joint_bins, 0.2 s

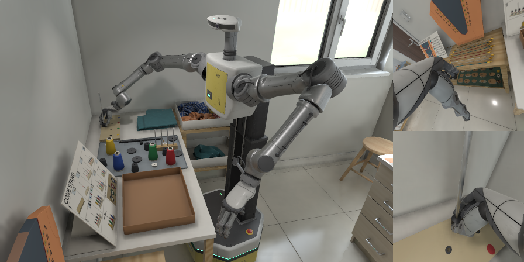R joints 44 76 -78 66 -135 20 -69, 641 -623 41, 40 25 -88, 53 -85 0, 22, tips 15 29 134, 26 67 135, 7 67 136, -11 44 71. L joints 35 121 -78 111 -113 15 -124, 378 617 214, 0 0 -100, -92 -40 0, 104, tips 9 10 133, 25 -112 135, 6 -113 135, -11 -113 131. Torso joints 771. Base. Camera 784 1188 948, -37 -79 -49, -91 42 2

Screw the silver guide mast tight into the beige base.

118 122 156 144 98 187 176 11 129 138 125 127 123 126 128 122 126 128 128 126 128 128 128 128 128 128 128 255 128 128 128 128 128 128 128 128 128 128 128 128 128 128 128 128
